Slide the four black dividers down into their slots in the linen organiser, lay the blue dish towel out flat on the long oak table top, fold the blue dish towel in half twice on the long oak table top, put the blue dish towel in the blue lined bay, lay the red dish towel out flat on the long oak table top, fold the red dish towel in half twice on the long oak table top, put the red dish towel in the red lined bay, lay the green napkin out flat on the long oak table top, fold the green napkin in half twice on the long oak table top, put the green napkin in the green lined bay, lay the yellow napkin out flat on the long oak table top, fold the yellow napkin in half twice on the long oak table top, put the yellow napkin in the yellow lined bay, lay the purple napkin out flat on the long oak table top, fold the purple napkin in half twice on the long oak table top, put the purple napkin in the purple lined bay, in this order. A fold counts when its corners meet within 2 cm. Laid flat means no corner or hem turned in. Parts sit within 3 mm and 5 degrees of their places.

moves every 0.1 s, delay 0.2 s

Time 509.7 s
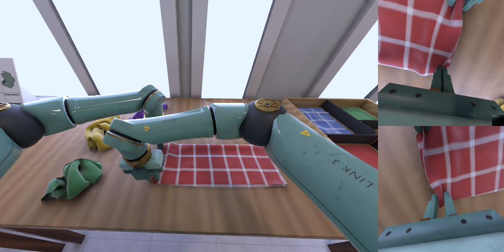C542 R472607300510600502600490500014e538541297 L473606334500600495400500500002e413543296 E500542

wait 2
R500503500501500500493
R500503500501500500493
R500503500500500500494
R500503500500500500494
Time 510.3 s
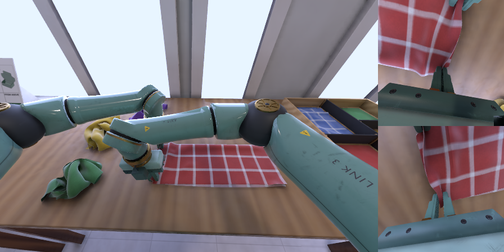C542 R472607300510600503600490500012e538541297 L472606334500600495400500500002e413543296 E500542

R500503500500500500494
hold
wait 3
R500501500500500501500 L500499500
R501498499500500502500 L501497500
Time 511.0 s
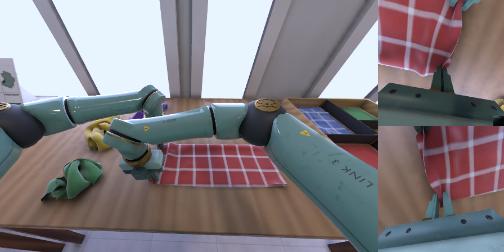C542 R472607300510599502600490500011e538541297 L472606334500600495400500500002e413543296 E500542

R502493499500500504500 L502493500
R503488500500500505500 L503490500
R506485500500500505500 L505488500
R508486500500500503500 L507487499
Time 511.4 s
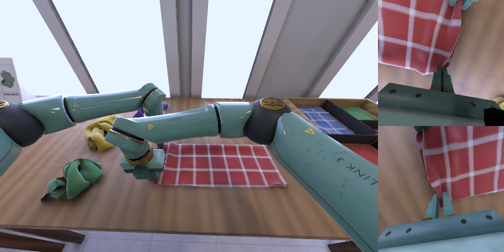C542 R473605300506600502600494500011e540541298 L473604334500600495400500500002e414542296 E500542

R508487500500500502500 L509487499
R508488499500500502500 L509488499
R507491499 L507491499
R505494500 L505494500
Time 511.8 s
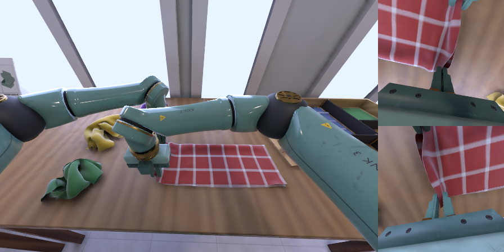C542 R476599300501600503600499500011e547538299 L476599334500600495400500500002e416539297 E500542

R502497500500500500500
R501499499
hold
hold
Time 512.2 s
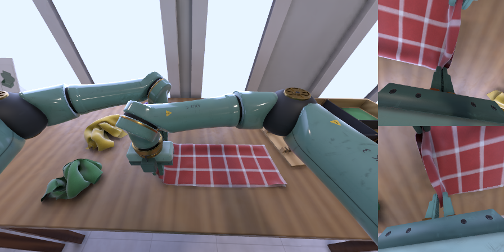C542 R478597300500600503600500500011e550537300 L478597334500600495400500500002e418537297 E500542

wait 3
R500497500500500501500 L502495499500500501500
R501493500e505502501 L505490499
R504488499500500502500e508499501 L509483499500500502500
R506484499500500503500 L512477500500500503500
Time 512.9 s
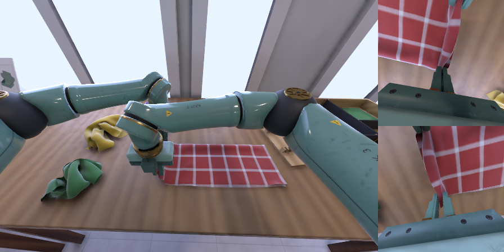C542 R478597300499600502600501500011e550537300 L478596334500600495400500500002e418537297 E500542

R507482499500500503500 L513474500500500504500
R507484499500500503500 L512476500500500503500
R506488500500500502500 L509481500500500502500
R503491500500500502500 L506486499
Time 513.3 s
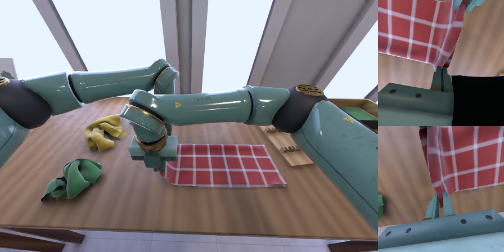C542 R480591300495600503600505500011e554535300 L483587334496600495400496500002e424530299 E500542

R501495500 L503492499500500501500
hold
L500500500
hold
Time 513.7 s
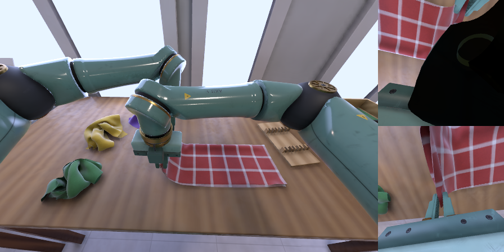C542 R481587301492600503600508500011e558534301 L486581334494600495400494500002e428526299 E500542

hold
B500499500
B500491500
B500480500
B500469500
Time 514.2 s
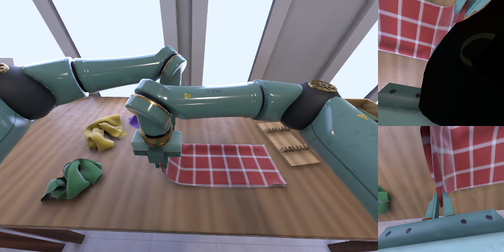C542 R482587301492600503600508500011e558534301 L486581334493600495400493500002e428526299 E500542

B500458499
B500449499
B500442500
B500438500
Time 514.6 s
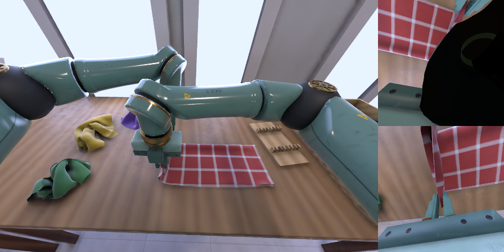C542 R482587301493600503600507500011e558534301 L486581334494600495400494500002e429526299 E500542

B500436499
B500435499
B500438499
B500443499
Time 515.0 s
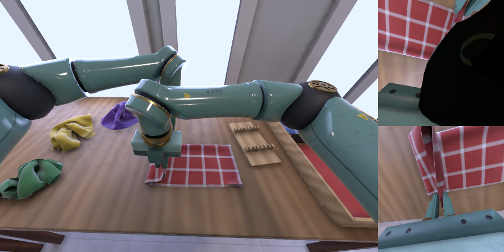C542 R482587301493600503600507500011e558534301 L486581334493600495400493500002e428526299 E500542

B500450499
B500459499
B500469500
B500481500
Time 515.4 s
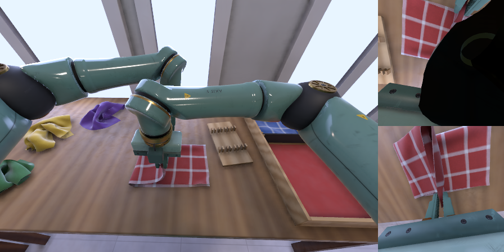C542 R481587301492600503600508500011e557534301 L486581334493600495400493500002e428526299 E500542

hold
hold
hold
hold
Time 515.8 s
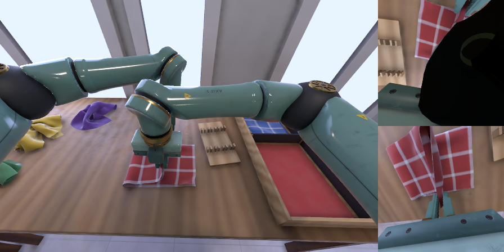C542 R481587301492600503600508500011e557534301 L486581334493600495400493500002e428526299 E500542

hold
hold
hold
hold
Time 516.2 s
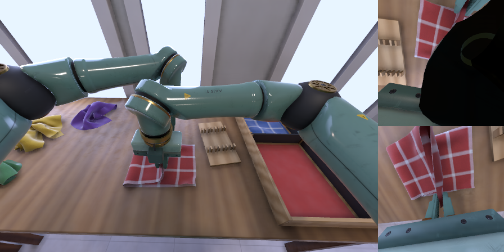C542 R481587301492600503600508500011e558534301 L486581334493600495400493500002e428526299 E500542

R502501499500500501500 L503501499500500501500
R504503498500500503500 L506504499500500503500
R509506497500500506500 L510509498500500506500
R512509497500500508500 L514513497500500508500
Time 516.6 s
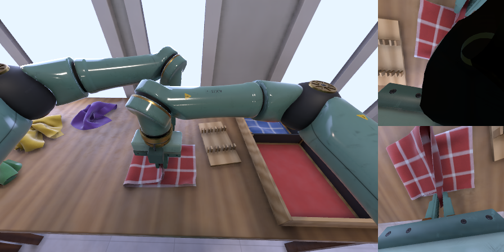C542 R482587301492600503600508500011e558534301 L486582334493600494400493500002e429526299 E500542

R514511497499499509500 L517515497501501509500
R514512497499499509500 L517515497501501509500
R514512496500500509500 L517516497500500509500
R513513496500500508500 L517516498500500509500
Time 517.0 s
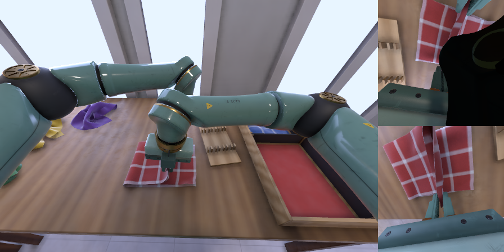C542 R486591300481598502598519501011e569541301 L492587334482598494402482501002e439527300 E500542

R512513498500499508500 L515516498501501509500
R510512498500499508500 L512515498501501508500
R507509498500500506500 L509512499500501506500
R504505498500500504500 L506507500500500503500
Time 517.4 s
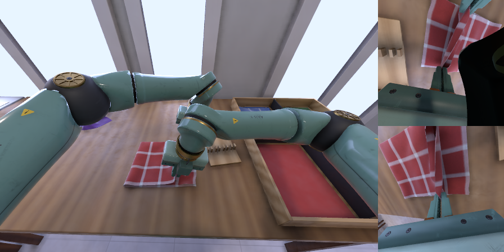C542 R492597299469595502595531501005e581550298 L499594333469595494405469501002e454530299 E500542

R502502498 L502503500501500501500
R500500498500500500490
hold
hold
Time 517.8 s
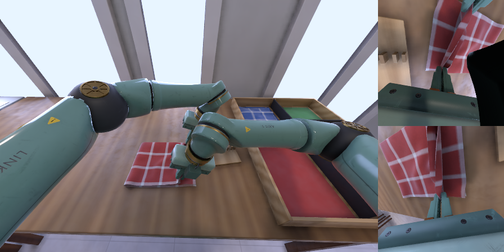C542 R494599298462593502593538501005e587554296 L501598333463593495407463502002e461532298 E500542

R500500499
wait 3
R501501498500500501500 L501500500500500501500
R502502498500500502500 L503503500500500502500
R503505498500500504500 L505506501500500504500
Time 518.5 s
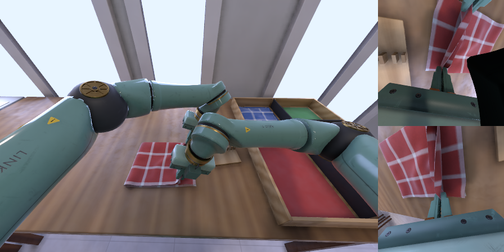C542 R494600298463593502593537501004e587554296 L501598333463593495407463502002e461532298 E500542

R504507498500500505500 L507508502500500505500
R505508497499499505500 L507510503501501505500
R505508496499499505500 L507510503501501505500
R503507496500500504500 L505507502
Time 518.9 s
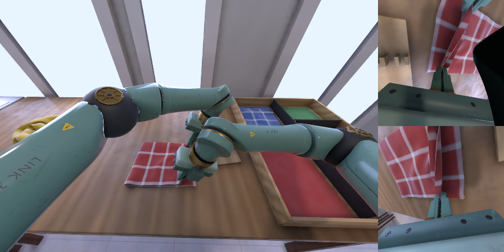C542 R496602298458591503591542501004e591558294 L503601333459591494409459502002e468535296 E500542

R502505496 L504504502502501502500
R500502497499499501500
hold
L500499503501500500500
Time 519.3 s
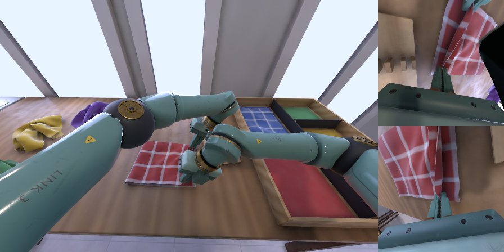C542 R497605298453588503588547501004e595561291 L505604333454588494411454502002e475539294 E500542

hold
L500500502
hold
hold
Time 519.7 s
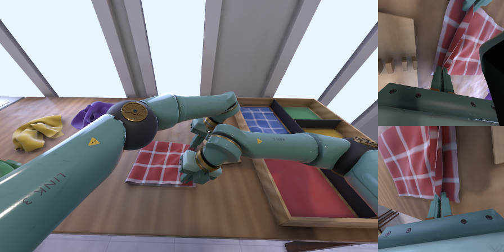C542 R497605298453588502588547501004e595562290 L506605333453588494412453502002e476539293 E500542

L499500501
R500500498
R500500499 L499499501
R499499499 L499500500
R499499499500500500500 L498500500
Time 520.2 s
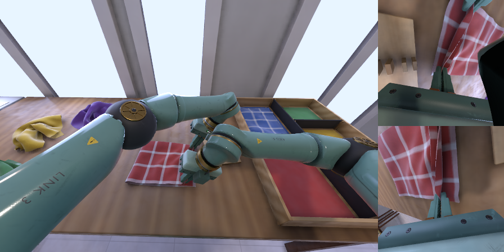C542 R497605298453588502588547501004e595562290 L506605333453588495412453502002e475539294 E500542

hold
hold
L500500500
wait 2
R501497498 L501497500
R503493498 L503494500
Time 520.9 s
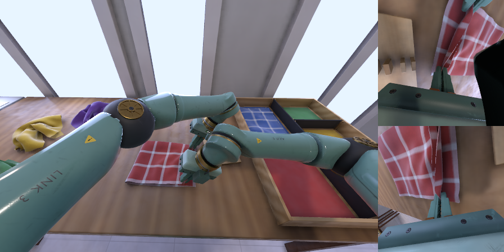C542 R497605298453588502588547501004e595561291 L505604333453588495412453502002e474538294 E500542

R506488498 L506488500
R508484498 L508483500
R508481498500500498500 L508481500500500497500
R506481497500500495500 L506481500500500495500
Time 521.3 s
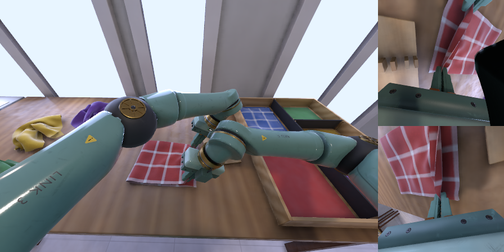C542 R499601298453588502588547501004e596560290 L507601333453588495412453502002e475537293 E500542

R504481497500500492500 L502481502501500493500
R503482496499500491500 L501483502501499492500
R501486496499499493500 L500486502500499493500
R501491497499499495500 L500490503501500495500
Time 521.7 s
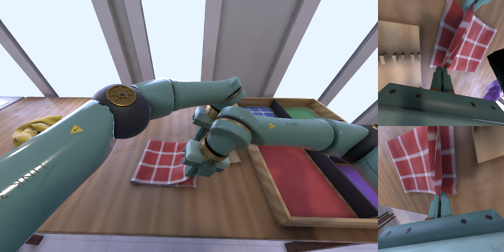C542 R502593298460592503592540501004e596553292 L509593333460592495408461502002e473532294 E500542

R501495497 L500494503
hold
R500499497500500500500
R499499497
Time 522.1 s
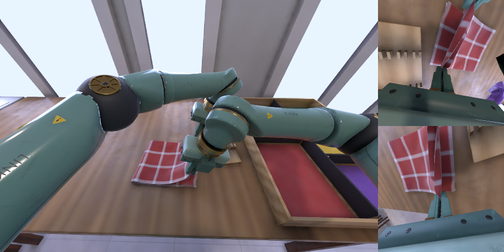C542 R502590298466594502594534501004e593547294 L509590333466594494406466501002e469529295 E500542

hold
hold
hold
R496497497499500499500 L496496502501501498500
R492494498499501498500 L492491501501501497500
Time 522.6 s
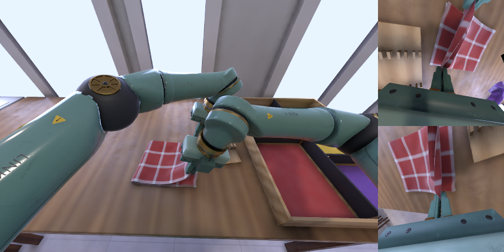C542 R502590298466594503594534501004e593547294 L509590333466594494406466501002e469529295 E500542

R484489499500502495500 L487484501501502495500
R478485500500503493500 L483478500500503494500
R476482501499503493500 L479474500500503492500
R476480501499503493500 L478474500500503492500
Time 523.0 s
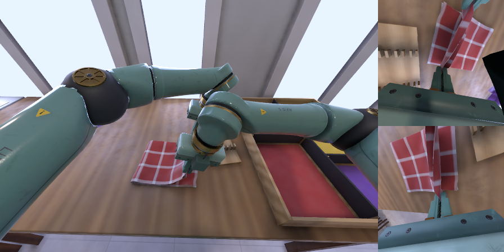C542 R499588298469595503595531499004e587544297 L506587333469595495405469503002e462526297 E500542

R476480502500503493500 L478474500500502492500
R476480502500502493500 L477474500500501492500
R476480501500501493500 L476475501499500493500
R476480501500500493500 L475476502499500493500
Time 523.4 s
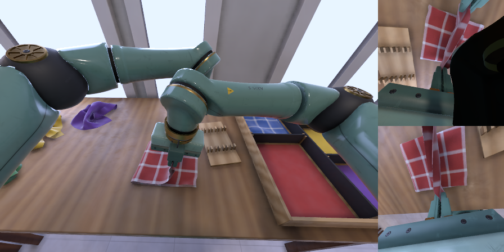C542 R489580299480598503598520494004e571535300 L497576333480598496402480507002e445519298 E500542

R477482501500500493500 L474478502499500493500e466497495
R476484502500500493500 L472481502500500493500e466498494
R475487501500500494500 L471485502499499494500
R476490500500500495500 L472487502500499495500
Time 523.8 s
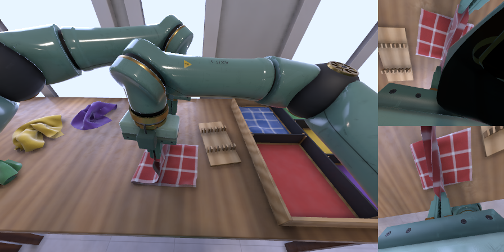C542 R478572300491600503599509493004e555524299 L486566334491599495401491507002e431516296 E500542

R482494500500500497500 L478491501500500496500
R489495500500500498500 L486494501500500497500
R495497500 L494497500
R499499499
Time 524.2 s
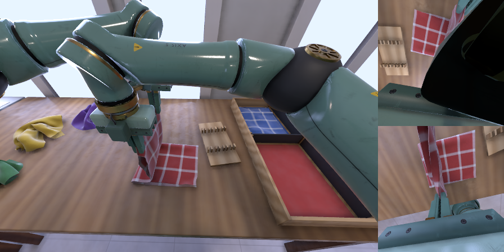C542 R469568301499600502600501493003e541519295 L475561335499600495400499506002e419515294 E500542

L500499500
hold
hold
hold
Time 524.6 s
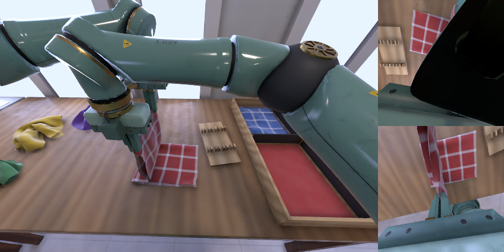C542 R467568301500600502600500493003e539518294 L473561335500600495400500506002e417515293 E500542

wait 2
R497497500500500502500 L496497500500500502500
R493493500500500504500 L491493500500500504500
R487488501500500507500 L484488500501501506500
R481484501501500509500 L478484500501501509500
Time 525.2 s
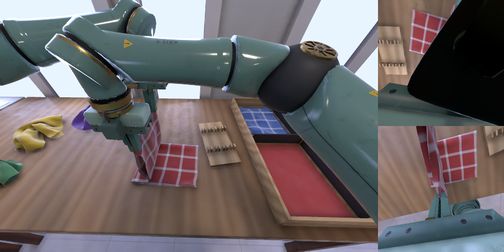C542 R467567301499600502600501493003e539518294 L472560335499600495400499506002e417514293 E500542

R477484501501500511500 L474484501501501511500
R475486501501499512500 L474486502501501512500
R476490502501499513500 L475490503501500513500
R478495502501500513500 L476494502501500513500
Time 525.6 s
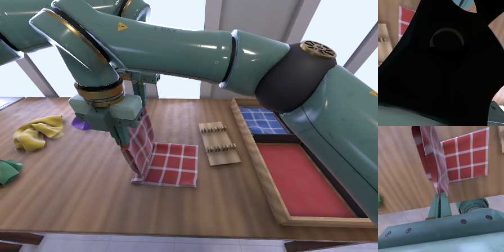C542 R459561302486599503599514493003e538518294 L463555336487599496401487507002e417508290 E500542

R479499501501500512500 L477498501501501512500
R479502501501500511500 L476501501501501511500
R478506501501500507500 L476506501500500507500
R478509501500500503500 L478510500500500503500
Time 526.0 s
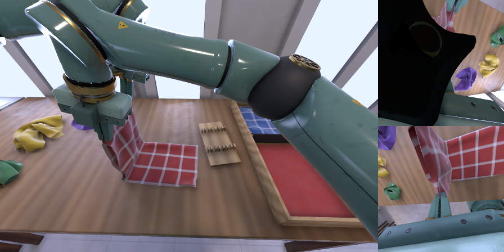C542 R449559303469595504595531494003e536523295 L453552337469595497405469508002e418502287 E500542

R483508501 L482509500
R490505500 L488505501
R497502500 L496502500
hold
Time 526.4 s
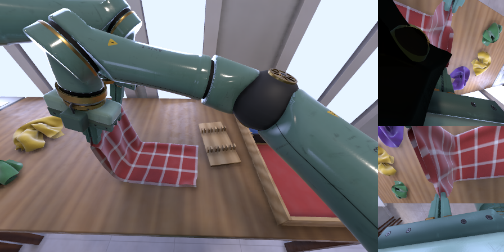C542 R441562304463593504593537494003e531526293 L443556337463593498407463508002e414503286 E500542

R500500499
hold
hold
hold
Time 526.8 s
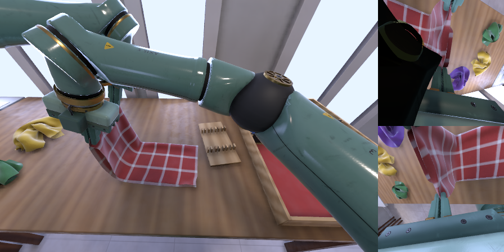C542 R440563304463593505593537494003e530527293 L442557337463593498407463508002e413503286 E500542

hold
R501499499 L501499500
hold
hold
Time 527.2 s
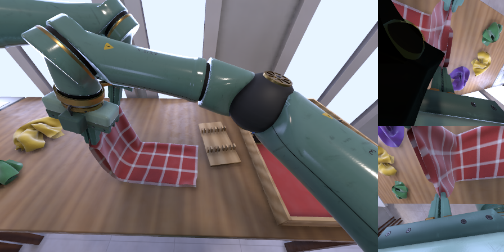C542 R439563304463593505593537494003e530527293 L442557337463593498407463508002e413503286 E500542

hold
hold
R504501499 L504500499
R509503499 L510502498500500499500
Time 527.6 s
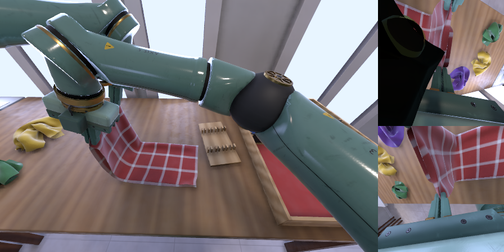C542 R440563304463593505593537494003e530527293 L442557338463593498407463508002e413503286 E500542

R516506498500500499500 L518505498500500498500
R521508497500499497500 L524507498500500498500
R524508496500500497500 L527508499500500498500
R526508496499500497500e520507508 L528509499500500497500
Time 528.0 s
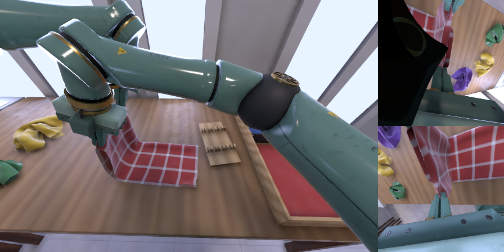C542 R445565303464593505593536495003e534528295 L448558337465593497407465508002e415504287 E500542

R526510496499500497500 L529510498500500497500
R525512496499500497500 L528512498500500497500
R524512496 L526513498
R523513496 L524515497
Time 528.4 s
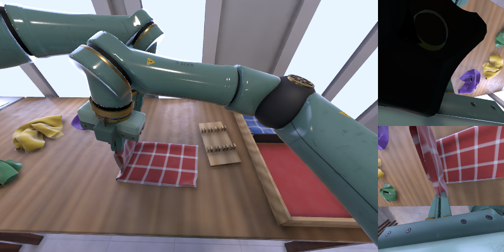C542 R456569302468595505594532494003e543530298 L460563336468595497405468508002e421507291 E500542

R522515497 L524517498
R522516497 L524518499
R522517497 L523517498
R521517497 L523517497
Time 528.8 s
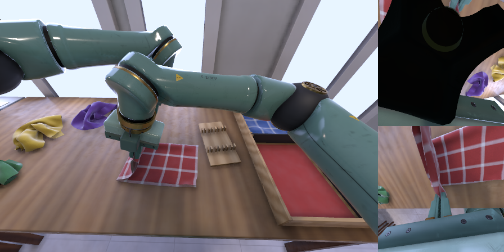C542 R466575301469595504595532494003e553534300 L471570335469595497405469508002e428512295 E500542

R520517496 L523518497
R521517496 L522519498
R521516497500500501500 L522518498500500501500
R520515498500500502500 L522518498501500502500
